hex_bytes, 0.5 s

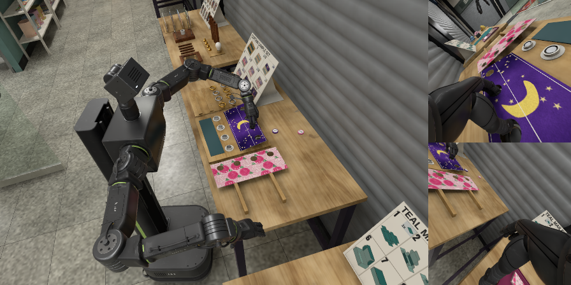R -12 867 439, 0 100 0, 85 0 53, 81, tips 13 -10 103, 18 89 104, 3 89 105, -11 90 102, -24 88 86. L 64 1042 1194, 0 100 -3, -26 3 96, 47, tips 13 -11 104, 20 -71 105, 5 -70 105, -8 -34 55, -18 -33 50. Base. Camera 1065, -9 70 71, 99 13 0

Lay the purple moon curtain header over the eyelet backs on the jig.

8058027FD8008008000008008008008008008008008008008008008008008008007F681D8008008008006098027BF80080E7FC800800800800800800800800800800800800800
